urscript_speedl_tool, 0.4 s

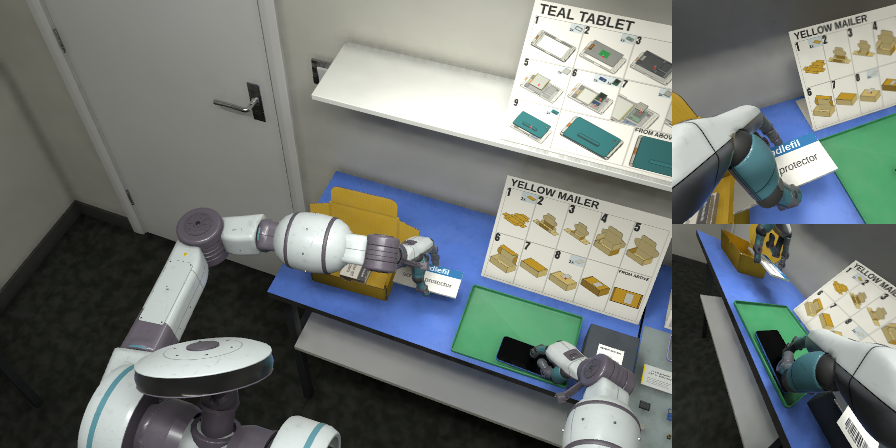R 436 1651 773, 0 100 0, -26 0 97, 0, tips 44 96 117, 40 136 149, 7 50 80. L 148 1578 1037, 29 94 -15, -37 -3 -93, 51, tips 23 -11 153, 21 -109 155, 8 -56 78. Base. Camera 2487, -5 79 61, 100 6 0

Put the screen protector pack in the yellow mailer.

speedl(in_tool([0.000, 0.000, 0.000, 0.00, 0.00, 0.00]), a=5) # right
rq_move(255) # right
set_thumb([0.000, 0.000, 0.000]) # right
set_index([0.000, 0.000, 0.000]) # right
set_middle([0.000, 0.000, 0.000]) # right
speedl(in_tool([-0.173, 0.002, -0.059, 0.00, 0.00, 0.00]), a=5) # left
rq_move(178) # left
set_thumb([0.000, 0.000, 0.000]) # left
set_index([0.000, 0.000, 0.000]) # left
set_middle([0.000, 0.000, 0.000]) # left
set_base([0.000, 0.000, 0.000])
